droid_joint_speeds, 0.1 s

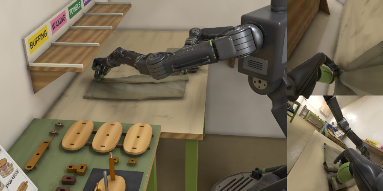R joints 60 19 -69 67 124 -68 -82, 463 49 42, -15 44 -88, -29 83 47, 17, tips 15 24 124, 15 69 126, 7 43 74, -10 40 66, -22 39 59. L joints 66 35 -69 50 35 -31 10, 739 373 34, 35 38 -86, -92 30 -24, 0, tips 15 -36 126, 24 -50 126, 7 -50 127, -10 -43 56, -22 -42 51. Torso joints 378. Base. Camera -748 1417 855, 66 -59 -46, -68 -73 -4

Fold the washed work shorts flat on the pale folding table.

[0.05, 0.06, 0.05, -0.04, 0.04, -0.11, -0.01, 0.82, 0.000, 0.000, 0.000, 0.000, 0.000, 0.000, 0.000, 0.000, 0.000, 0.000, 0.000, 0.000, 0.000, 0.000, 0.000, 0.00, 0.00, 0.00, 0.00, 0.00, 0.00, 0.00, 1.00, 0.000, 0.000, 0.000, 0.000, 0.000, 0.000, 0.000, 0.000, 0.000, 0.000, 0.000, 0.000, 0.000, 0.000, 0.000, 0.000, 0.000, 0.000, 0.00]
